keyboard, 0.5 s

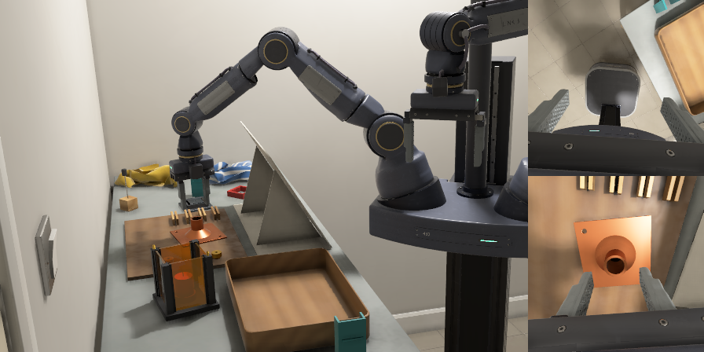R -219 594 1713, 0 100 0, 91 0 41, 54. L 307 346 1176, 0 100 0, -91 0 42, 110. Base. Camera 700, -2 30 96, 100 6 0

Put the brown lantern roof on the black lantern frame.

R> f9 w2
